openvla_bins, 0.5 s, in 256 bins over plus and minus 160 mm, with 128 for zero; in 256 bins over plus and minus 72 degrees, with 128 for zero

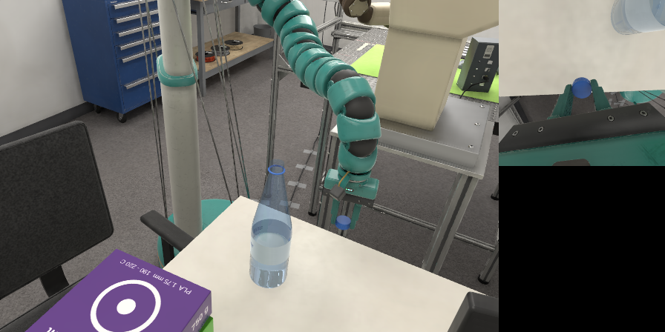R 222 128 924, -3 84 55, -93 -22 29, 33. Camera 746, 3 -84 -55

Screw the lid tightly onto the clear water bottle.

129 103 112 128 128 128 54
